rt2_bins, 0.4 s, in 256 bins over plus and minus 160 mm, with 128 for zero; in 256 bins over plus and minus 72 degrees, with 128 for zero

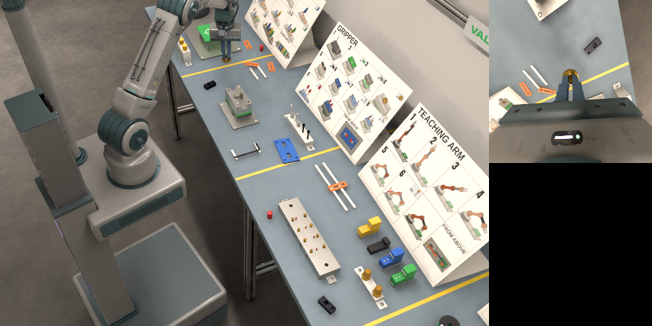R 586 272 119, 1 1 -100, -81 59 0, 7. Base. Camera -222 -993 1160, 39 55 -74, 82 -58 0

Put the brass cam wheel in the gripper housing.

0 97 52 134 128 128 153 254 128 128 128
